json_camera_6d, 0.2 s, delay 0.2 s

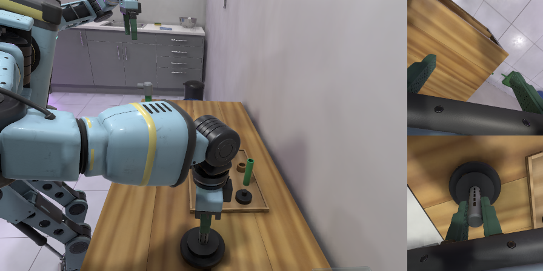R 3 187 526, -7 86 51, 1 -51 86, 19. L -291 -406 979, -6 86 50, -45 -47 76, 110. Base. Camera 518, 7 -86 -50
{"right": {"position": [0.003, 0.187, 0.526], "rotation": [-0.998, -0.063, -0.023, 0.012, -0.508, 0.861], "gripper": 0.019}, "left": {"position": [-0.291, -0.406, 0.979], "rotation": [-0.891, 0.178, -0.418, -0.450, -0.474, 0.757], "gripper": 0.110}, "base": [0.000, 0.000, 0.000]}

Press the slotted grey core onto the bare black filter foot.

{"right": {"position": [0.002, 0.192, 0.529], "rotation": [-0.998, -0.062, -0.023, 0.012, -0.508, 0.861], "gripper": 0.000}, "left": {"position": [-0.292, -0.406, 0.980], "rotation": [-0.891, 0.177, -0.419, -0.450, -0.474, 0.757], "gripper": 0.110}, "base": [0.000, 0.000, 0.000]}
